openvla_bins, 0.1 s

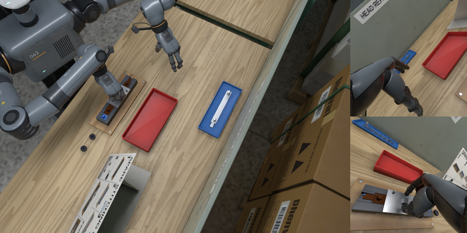R -250 -97 1184, -4 37 93, 64 72 -27, 12, tips 17 27 123, 25 66 125, 6 44 75, -13 41 67. L -33 -244 1154, -3 37 93, -69 -68 25, 96, tips 17 13 122, 29 -106 123, 6 -107 125, -13 -40 67. Base. Camera 1140, 3 -37 -93

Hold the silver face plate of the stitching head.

128 128 128 128 128 128 31 128 128 128 128 128 128 128 128 128 128 128 128 128 128 128 128 128 128 255 128 128 128 128 128 128 128 128 128 128 128 128 128 128 128
